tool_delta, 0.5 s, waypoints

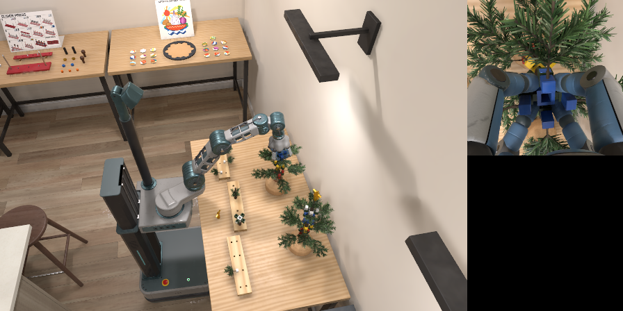R 234 1364 1121, 16 99 4, 82 -11 -56, 25, tips 0 -22 157, 22 0 157, 0 23 157, -22 0 157. Base. Camera 1665, -1 77 63, 100 1 0

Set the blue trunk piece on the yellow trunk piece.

R499498511499500500485t500508497i488498494m502490496r510498495 B500500500
